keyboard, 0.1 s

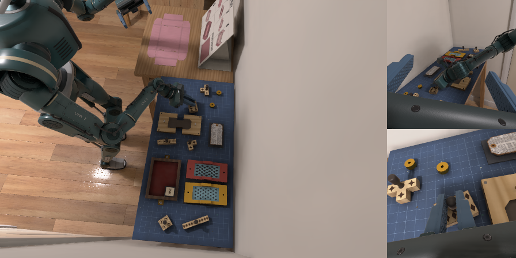R 47 966 602, 81 59 -3, -3 0 -100, 15. L -203 684 837, 42 7 -91, -86 34 -37, 110. Base. Camera 1016, 5 90 43, 100 -5 0

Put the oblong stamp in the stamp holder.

R> a1 r11 x5
